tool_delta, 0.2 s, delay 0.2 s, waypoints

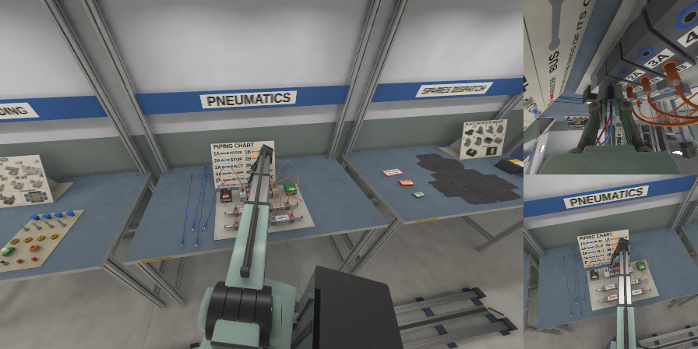R -73 768 819, -44 82 -37, 64 0 -77, 10. Base. Camera 852, 0 65 76, 100 0 0

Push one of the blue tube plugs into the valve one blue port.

R509501511501500500490 B499500500
